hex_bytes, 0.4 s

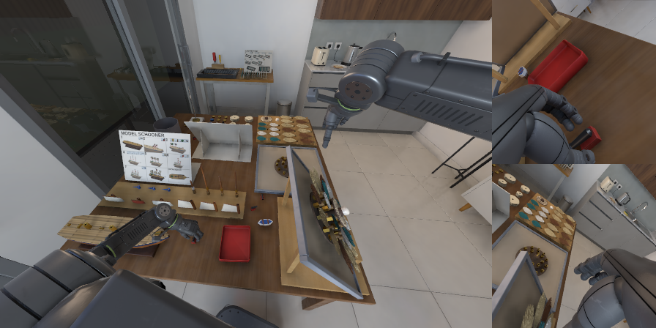R 221 255 384, 0 100 0, 35 0 93, 81, tips 13 -10 103, 18 89 104, 3 89 105, -11 90 102, -24 88 86. L -236 748 300, 0 100 0, -100 0 8, 32, tips 13 -17 105, 20 -61 105, 5 -61 105, -8 -34 56, -18 -32 50. Base. Camera 1514, 0 69 72, 100 0 0

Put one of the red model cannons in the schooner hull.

7FE8048028008008000008008008008008008008008008008008008008008008008057F885280A8067EB9C8800800800800800800800800800800800800800800800800800800
